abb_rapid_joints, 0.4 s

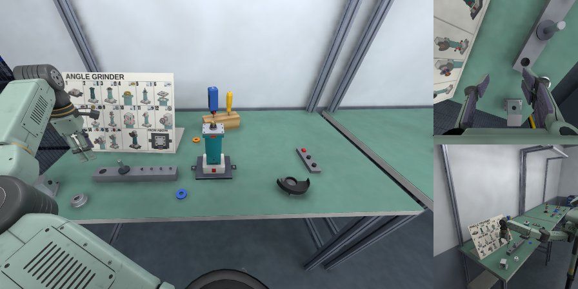R joints -82 105 82 53 83 106 81, 596 531 110, 0 1 -100, -81 -59 0, 64. Torso joints 621. Base. Head 9 39. Camera 241 12 481, 77 12 -63, 15 -99 0
MoveAbsJ [-82.4,104.7,81.6,52.8,83.5,105.5,81.4], vmax, fine, tool0;
g_MoveTo 64.3;
Set_torso [620.7];
Set_base [0.0,0.0,0.0];
Set_head [8.5,38.9];

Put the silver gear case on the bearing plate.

MoveAbsJ [-82.5,104.7,81.5,52.9,83.4,105.5,81.4], vmax, fine, tool0;
Set_base [-67.2,62.7,0.0];
